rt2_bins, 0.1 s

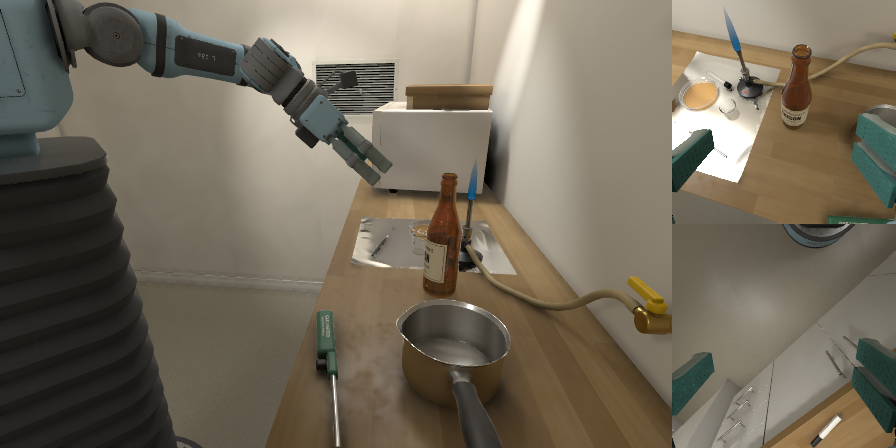R 553 -212 226, 0 0 -100, 0 100 0, 120. L 353 523 242, 36 63 -69, 87 -50 0, 120. Camera 817 106 383, -75 54 -37, 59 81 -2

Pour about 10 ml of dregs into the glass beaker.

0 128 128 128 128 128 128 0 129 127 128 135 129 123 0
